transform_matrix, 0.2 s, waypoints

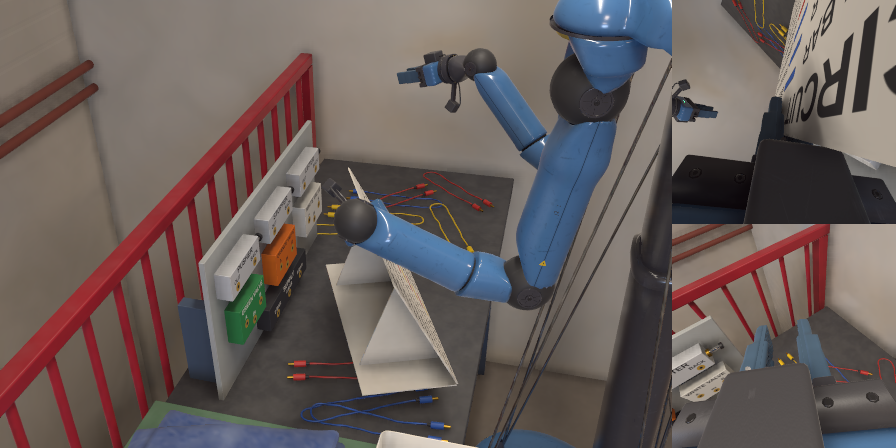R 482 -432 460, 83 -44 -34, -47 -88 0, 28. L 445 97 351, 8 -83 -55, 78 40 -49, 7. Base. Camera 135 1353 1157, 25 -81 -53, -96 -27 -3
right matrix: 0.302 -0.468 0.830 0.482 -0.161 -0.883 -0.440 -0.432 0.940 -0.001 -0.342 0.460; gripper: 0.028
left matrix: -0.622 0.779 0.081 0.445 0.388 0.397 -0.832 0.097 -0.680 -0.486 -0.549 0.351; gripper: 0.007
base: 0.000 0.000 0.000

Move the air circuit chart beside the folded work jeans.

right matrix: 0.302 -0.469 0.830 0.482 -0.161 -0.883 -0.441 -0.432 0.940 0.000 -0.342 0.460
left matrix: -0.665 0.714 0.218 0.451 0.277 0.508 -0.816 0.157 -0.693 -0.482 -0.536 0.361; gripper: 0.000
